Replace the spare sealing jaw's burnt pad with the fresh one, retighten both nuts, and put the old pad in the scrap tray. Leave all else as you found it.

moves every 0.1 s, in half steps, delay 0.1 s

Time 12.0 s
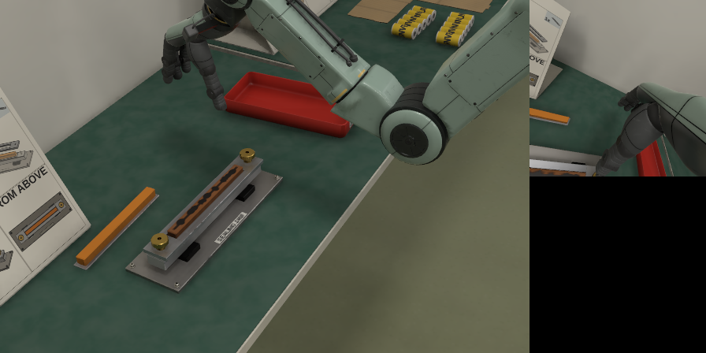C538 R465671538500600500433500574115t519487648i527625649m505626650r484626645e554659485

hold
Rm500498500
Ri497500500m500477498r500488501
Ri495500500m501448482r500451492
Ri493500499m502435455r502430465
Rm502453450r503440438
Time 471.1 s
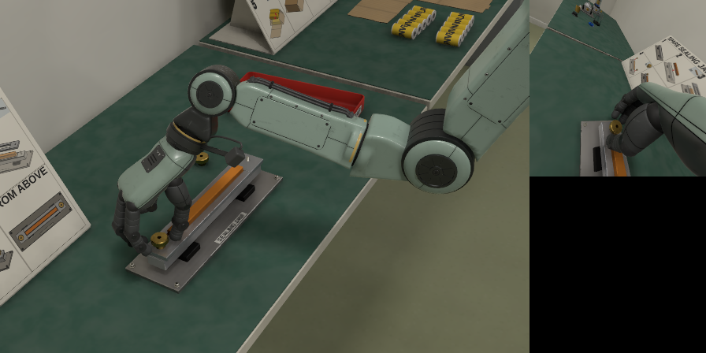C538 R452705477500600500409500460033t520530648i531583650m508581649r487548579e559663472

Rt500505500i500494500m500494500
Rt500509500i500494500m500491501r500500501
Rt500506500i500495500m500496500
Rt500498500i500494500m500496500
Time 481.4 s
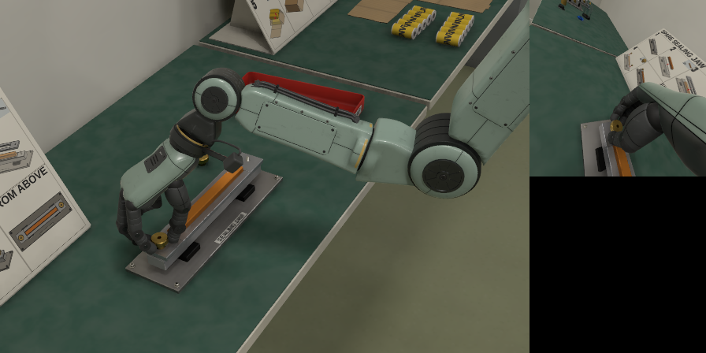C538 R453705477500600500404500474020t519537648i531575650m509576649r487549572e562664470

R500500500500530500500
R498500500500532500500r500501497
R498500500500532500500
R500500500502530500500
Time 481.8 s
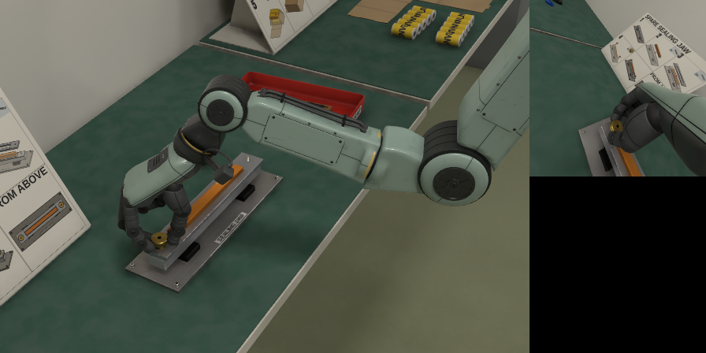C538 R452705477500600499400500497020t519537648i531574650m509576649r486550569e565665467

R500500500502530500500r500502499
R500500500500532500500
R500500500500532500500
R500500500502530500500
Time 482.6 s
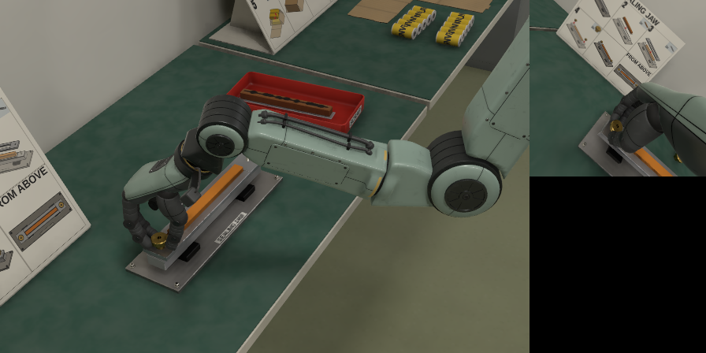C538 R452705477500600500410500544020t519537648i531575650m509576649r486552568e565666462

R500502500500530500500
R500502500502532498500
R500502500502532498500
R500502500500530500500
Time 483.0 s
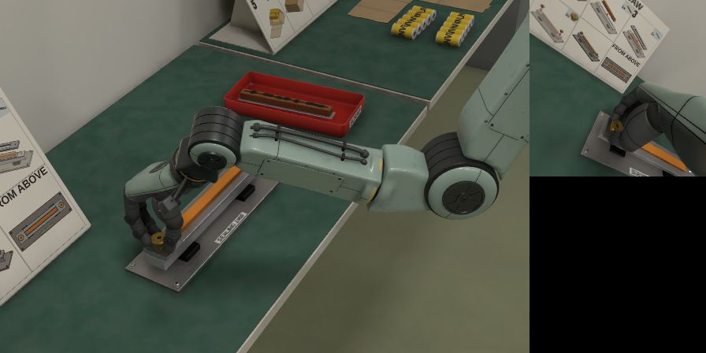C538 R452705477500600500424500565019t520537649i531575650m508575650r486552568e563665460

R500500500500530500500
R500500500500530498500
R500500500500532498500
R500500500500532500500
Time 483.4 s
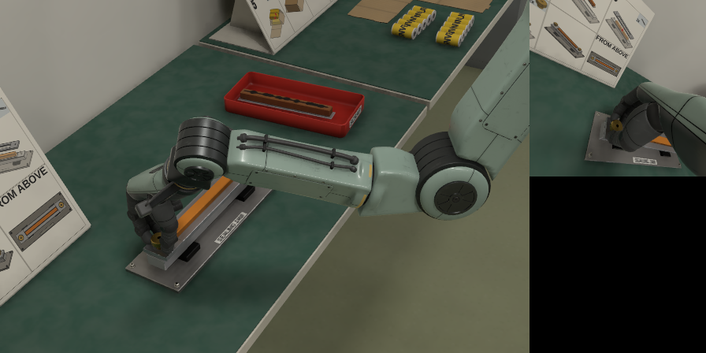C538 R452705477500600500441500581019t520537649i531575650m508575650r486552568e558663458

R500500500500530500500
R500500500500530500500
R500500500500532498500
R500500500502532498500
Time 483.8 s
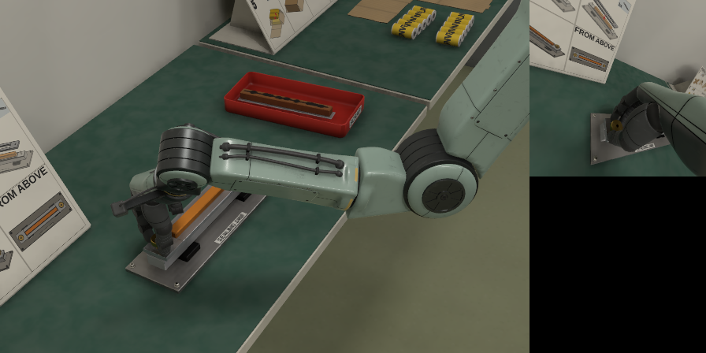C538 R452705477500600499462501593019t520537649i531575650m508575650r486552568e553660456

R500502500502530500500
R502500500500530500500
R500500500500528500500
R500502500500526498500t500510497m500496498
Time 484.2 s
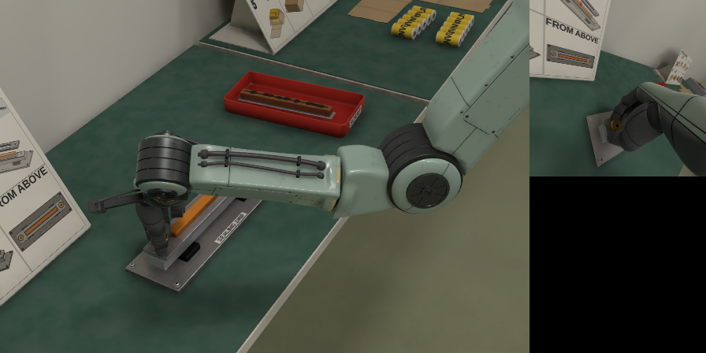C538 R452705477500600500484500599019t520537649i531575650m508575650r486552568e547656455

R500500500500522498500
R500500500500518500500
R500500500500512500500
R502500500500508500500
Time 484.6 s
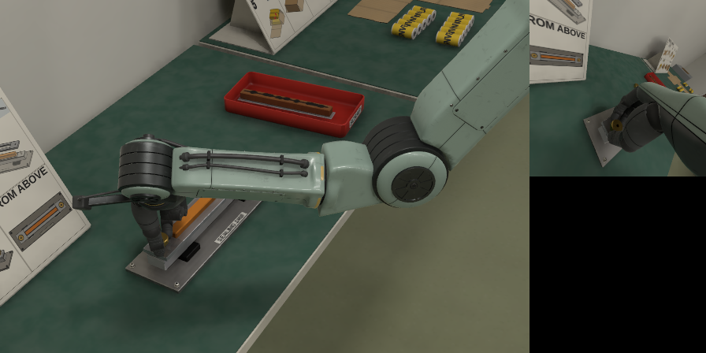C538 R452705477500600500498500600019t519537649i531575650m508576650r486552568e543653454

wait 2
Rt501508498i499495499m500496499
Rt501503499i500498499m500498499
Rt500499500i500501500m500501500
R500500502
Ri500501500m500501500
Rt500499500i500501500m500502500
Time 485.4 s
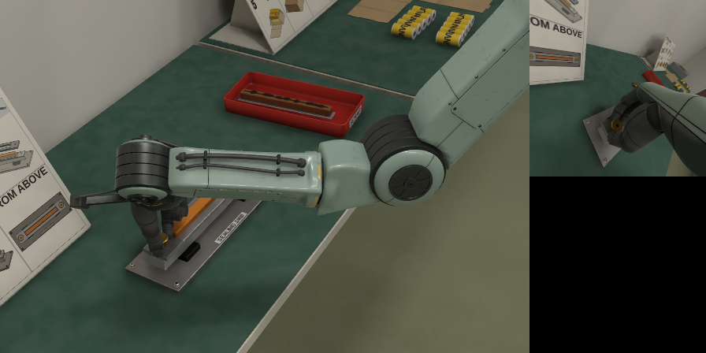C538 R452705477500600500500500600022t519535649i531577650m508576649r486552568e542653454

Rt500498500i500503500m500503500
Rt500496500i500504500m500506500
Ri500503500m500507501
Rt500498500m500507501
hold
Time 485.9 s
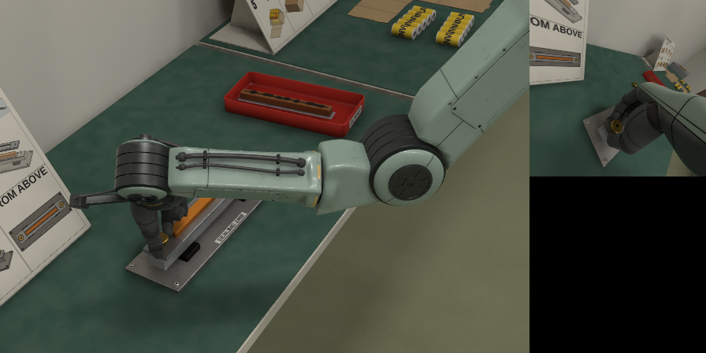C538 R452705477500600500500500600029t519532649i531581650m508578648r486552568e542653454

R502498502t500497500i500502500m500510502r500498504
Rm500510502r500497508
R502498502500494500500i500502500m500511502r500497508
R502496504500486500500m500511503r500499506
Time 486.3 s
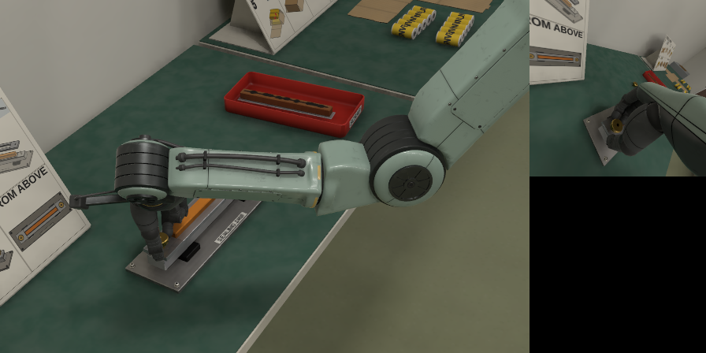C538 R452705476500600500498500600033t519529649i531582650m508581648r487549575e543653454

R502496506500478500500i500501500m501512503r500499504
R502498506500470500500i500501500m501512503r500500503
R502500506500460500500m501513503
R502500506502452500500t501499500i500501500m500513503r500500501
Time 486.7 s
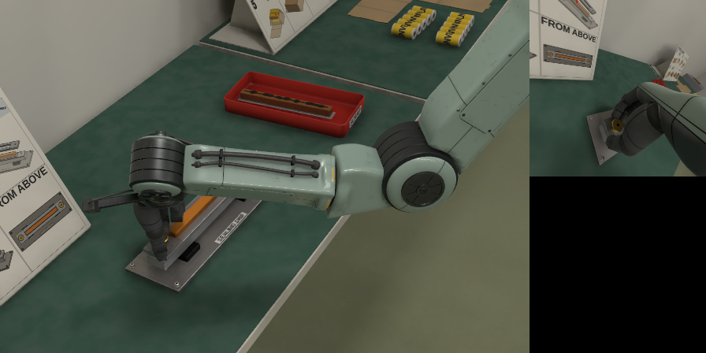C538 R452704476500600499476501597037t519529649i531584650m509586650r487549579e549657455

R502500504500448500500
R502500502500448500500m500496499
R502498500500448502500m500491498
R502500500500448502500t500499500i500501500m500491498
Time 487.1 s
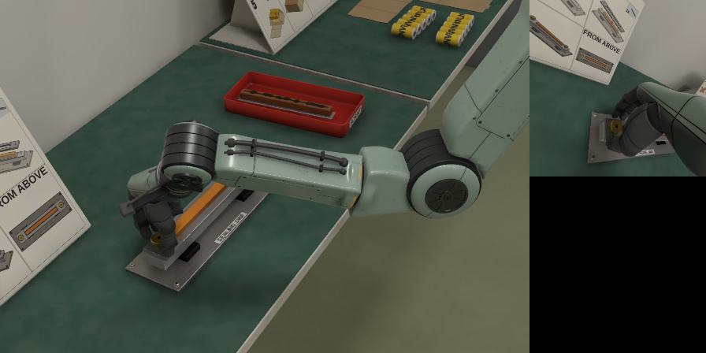C538 R452704477501600500440500580040t520528649i531584650m509590651r487548579e558663458

R500500500500450502500
R500500502498450502500
R500500502498448500500
R500500502500448500500i500499500m500499500
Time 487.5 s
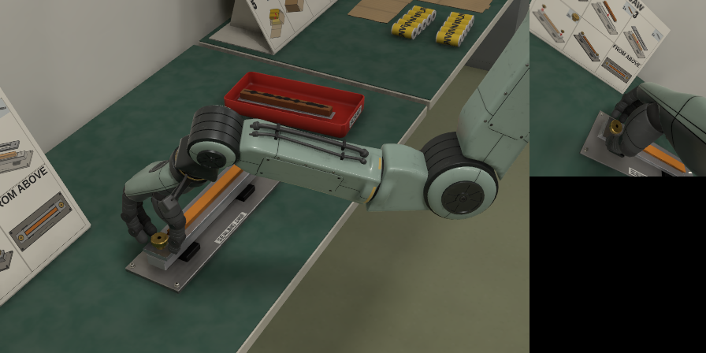C538 R452704477501600500414501550039t520527649i531585650m508585650r487548579e564666462

R500502502500450502500
R500502502498450502500
R502500500498448500500t500501500
R500500500498448500500m500499500
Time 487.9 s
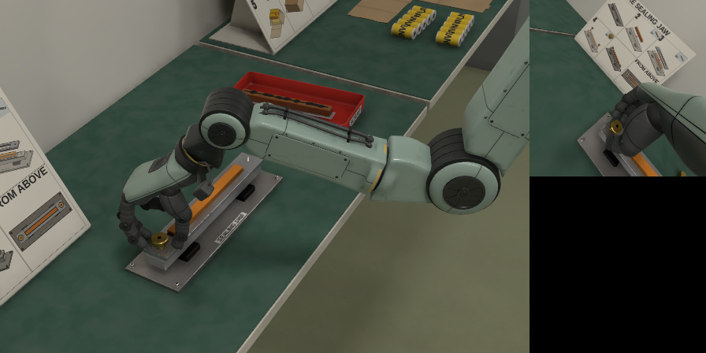C538 R453705477500600500401500513038t520527649i531584650m508584650r487548579e566666465

R498500500498450500500t500503500i500499500
R500500502500450500500t500501500
R502500502500454500500
R500500500498462500500
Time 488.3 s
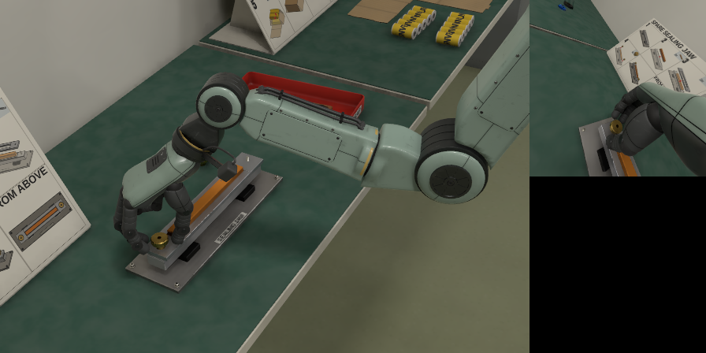C538 R452705477500600501403500475035t520529649i531583650m508584650r487548579e562664470

R500500500498472500500
R502500502500480500500
R500500502500488500500
R500500500
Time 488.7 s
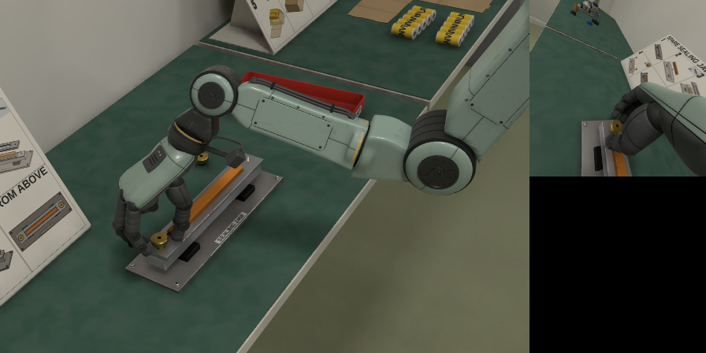C538 R452705477500600500409500459036t520529649i531583650m508584650r487548579e559663472

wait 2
Rt500501500i500499500m500499500
Rt500503500
Rt500501500
Rt500503500i500497500m500497500
Rt500506500i500493500m500493500
Rt500509500i500490500m500490500
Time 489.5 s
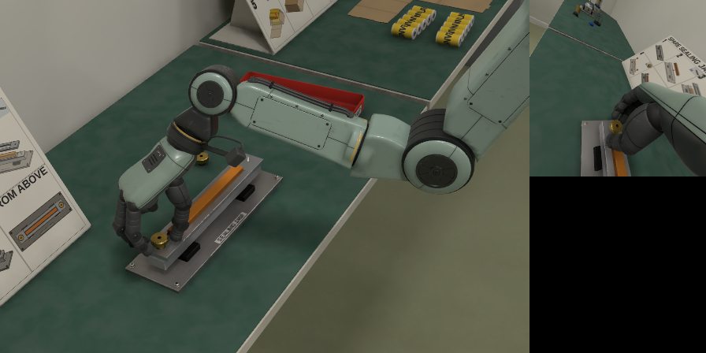C538 R452705477500600500409500459031t520531649i531581650m508581650r487548579e559663472

Rt500505500i500495500m500495500
Rt499500500m500499500
Rt500504498i499499499m500498499
Rt501509497i499496498m499496498r500500497
Rt501512497i499495499m499495498r500500496
R500500500500504500500i499495499
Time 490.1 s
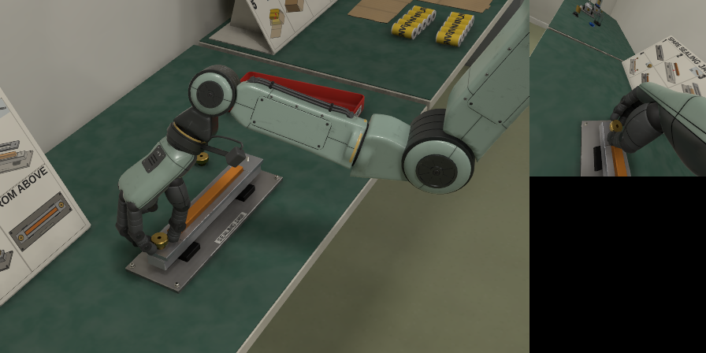C538 R453705477500600500409500459020t520536648i531575650m508576650r487548578e559663472

R500500500500508500500m500495498r500500497
R500500500500512500500i499495498r500500497
R500500500500516500500r500500497
R500500500500520500500r500501497
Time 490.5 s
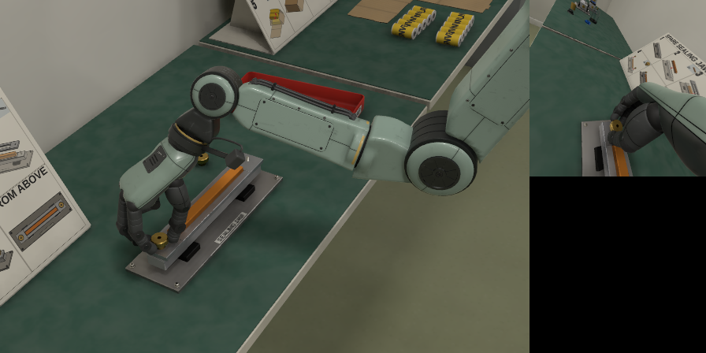C538 R453705477500600500406500466019t519537648i531575650m508575650r487549574e561663471

R500500500500524500500r500501497
R500500500500528500500
R500500500500530500500r500501497
R500500500500532500500
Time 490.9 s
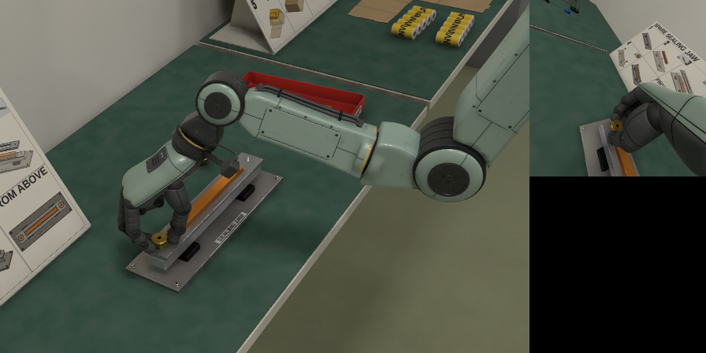C538 R453705477500600500401500485019t519537648i531575649m508575649r487550570e564665468

R500500500500532500500
R500500500502532500500r500502499
R500500500502532500500
R500500500500530500500
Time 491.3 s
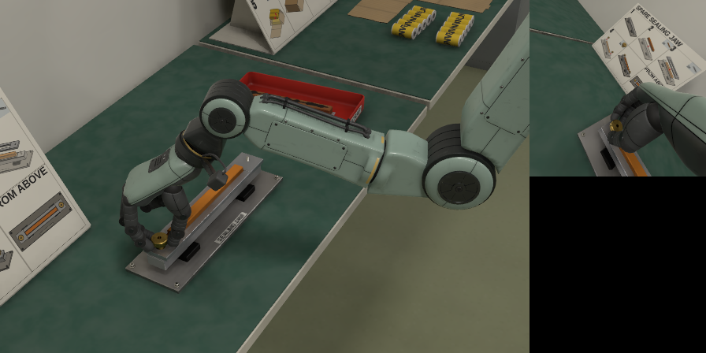C538 R452705477500600500400500510019t519537648i531575649m508575649r487551568e566666465

R500500500500530500500
R500500500502530500500
R500500500502532500500
R500500500500532500500
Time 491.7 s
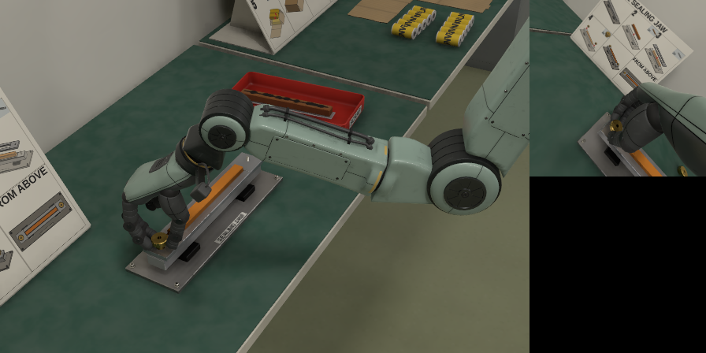C538 R452705477500600500406500533019t520537648i531575649m508575649r487552568e566666463

R500500500500530500500
R500500500500530498500
R500500500500532498500
R500500500502532500500
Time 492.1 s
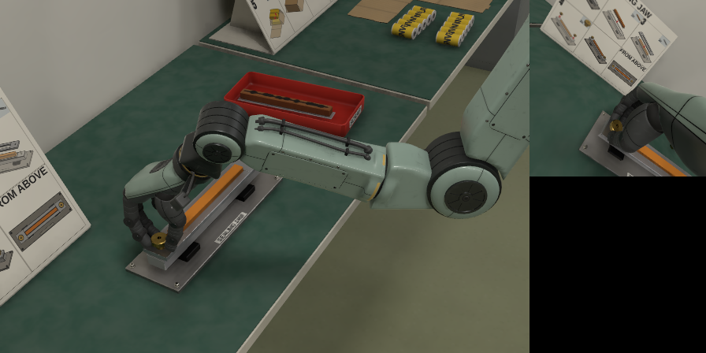C538 R452705477500600499416501555019t520537648i531575649m508575649r487552568e564665461

R500500500502530500500
R500500500500530500500
R500500500500532500500
R500500500500532498500
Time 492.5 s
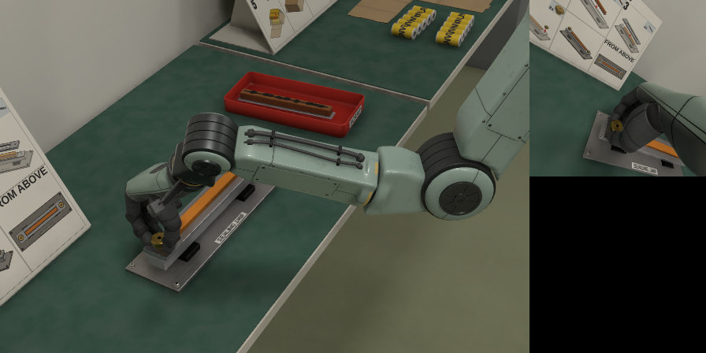C538 R452705477500600500432500573019t520537648i531575649m508575649r487552568e560664459

R500502500500530498500
R500500500500530500500
R500500500500530500500
R500502500500530498500
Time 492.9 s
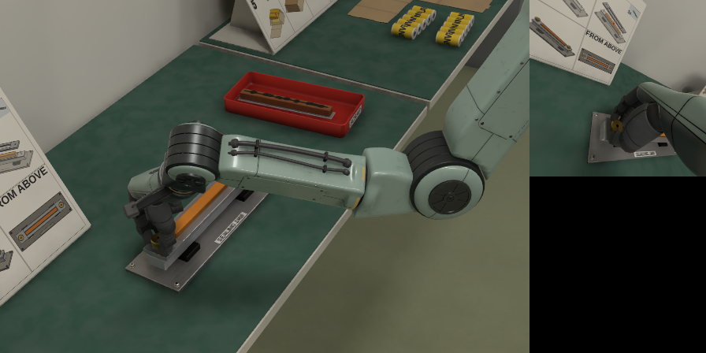C538 R452705477500600500451500587019t520537648i531575649m508575649r487552568e555661457

R500500500500532498500
R500500500500532500500
R500500500500530500500
R500500500500528498500
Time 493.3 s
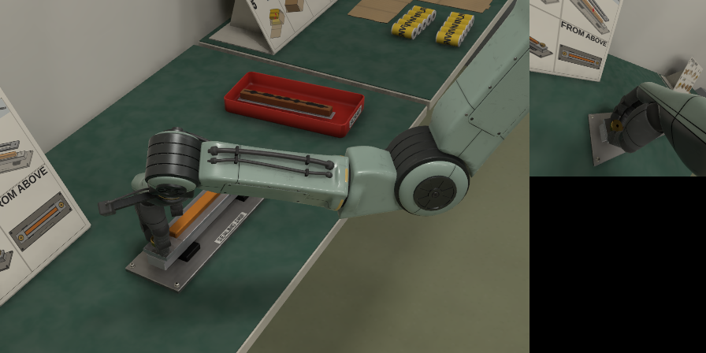C538 R452705477500600500474500596019t520537648i531575649m508575649r487552568e549658455

R500500500500528498500
R500500500500524500500
R500500500502520500500
R502500502500516500500
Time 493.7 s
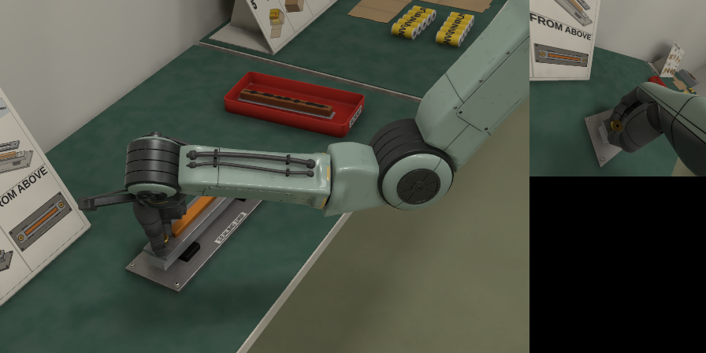C538 R452705477500600500493500600019t519537648i531575649m508575649r487552568e544654454

R502500502500510500500
R502500502500506500500
hold
hold
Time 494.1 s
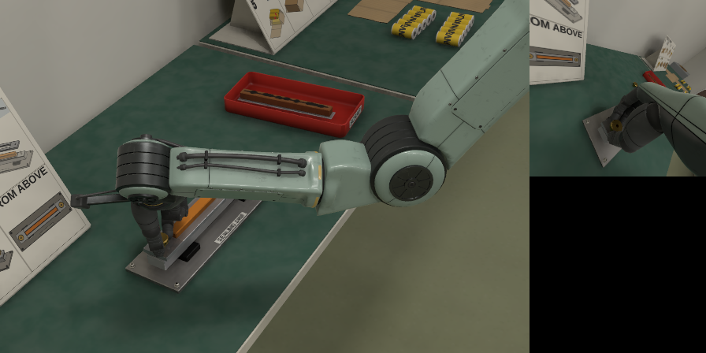C538 R452705477500600500500500600019t520537648i531575649m508575649r487552568e542653454

Rt501506498i500497499m500497499
R500500500t500501500i500499500m500499500
Rt500499500i500501500m500501500
hold
R500500500t500499500i500501500m500502500
Ri500501500m500502500
Rt500497500i500504500m500505500
Rm500505500
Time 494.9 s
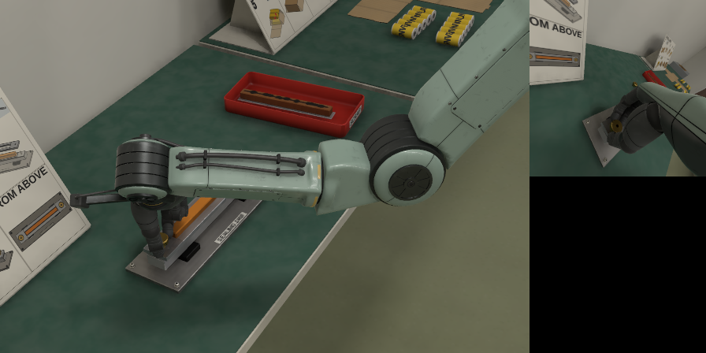C538 R452705477500600500500500600024t519534649i531577650m508577649r487552568e542653454

Ri500502500m500506501
hold
Rt500498500i500501500m500507502r500499501
R502498502t500497500i500503500m500509502r500498505
R502498502500498500500m500510502r500497508
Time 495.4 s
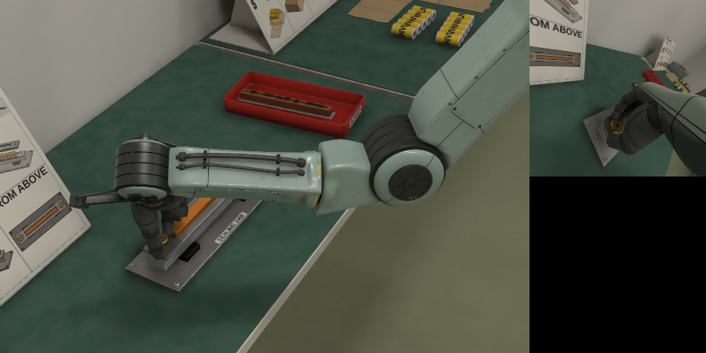C538 R452705477500600500500500600030t519531649i531581650m508579649r487551569e542653454

R502498504500490498500m500510502r500497508
R502498504500482500500i500501500m500511502r500499506
R502498506500474500500m500511503r500500504
R502498506500464500500t500499500i500501500m501512503
